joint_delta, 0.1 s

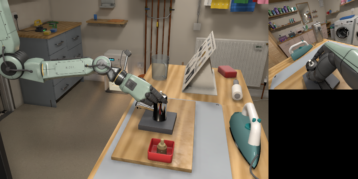R joints 1 -1 95 -29 -39 98, 681 -46 143, 73 30 -61, 38 -93 0, 33, tips 19 20 149, 19 90 151, 8 54 76, -14 52 68. Torso joints 841. Base. Camera 521 -963 607, 6 91 -42, 100 -6 0

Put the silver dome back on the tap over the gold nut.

R500501498499501500500t500499500i500501499m500499501r500500500 B500500500
